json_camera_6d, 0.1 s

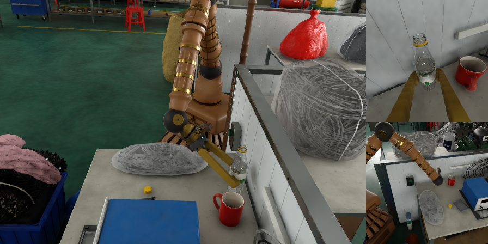R 205 209 1150, 73 67 12, -30 47 -83, 63. Camera 1587, 5 -86 -51
{"arm": {"position": [0.205, 0.209, 1.150], "rotation": [0.614, -0.571, -0.545, -0.297, 0.473, -0.829], "gripper": 0.063}}

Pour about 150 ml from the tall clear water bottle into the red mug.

{"arm": {"position": [0.205, 0.209, 1.150], "rotation": [0.614, -0.571, -0.545, -0.298, 0.472, -0.830], "gripper": 0.048}}
